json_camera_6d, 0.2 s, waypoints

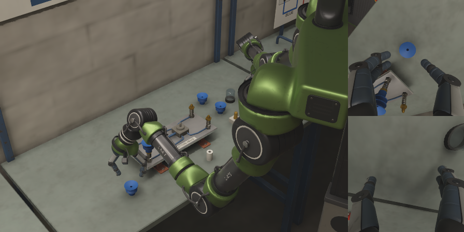R 378 -109 2205, 2 80 60, -89 -26 38, 126, tips 0 -75 146, 12 74 147, -12 74 147. L -153 193 1717, 8 80 60, -100 5 7, 64, tips 0 41 145, 12 -40 146, -12 -40 146. Base. Camera 1284, -2 -80 -60
{"right": {"position": [0.378, -0.109, 2.205], "rotation": [-0.464, 0.536, -0.705, -0.886, -0.264, 0.382], "gripper": 0.126, "thumb": [0.000, -0.075, 0.146], "index": [0.012, 0.074, 0.147], "middle": [-0.012, 0.074, 0.147]}, "left": {"position": [-0.153, 0.193, 1.717], "rotation": [-0.027, 0.602, -0.798, -0.996, 0.051, 0.072], "gripper": 0.064, "thumb": [0.000, 0.041, 0.145], "index": [0.012, -0.040, 0.146], "middle": [-0.012, -0.040, 0.146]}, "base": [0.000, 0.000, 0.000]}

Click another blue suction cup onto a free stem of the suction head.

{"right": {"position": [0.378, -0.109, 2.205], "rotation": [-0.464, 0.537, -0.705, -0.886, -0.265, 0.381], "gripper": 0.126, "thumb": [0.000, -0.075, 0.146], "index": [0.012, 0.074, 0.147], "middle": [-0.012, 0.074, 0.147]}, "left": {"position": [-0.156, 0.214, 1.725], "rotation": [-0.026, 0.602, -0.798, -0.996, 0.050, 0.070], "gripper": 0.064, "thumb": [0.000, 0.041, 0.145], "index": [0.012, -0.041, 0.147], "middle": [-0.012, -0.040, 0.146]}, "base": [0.000, 0.000, 0.000]}
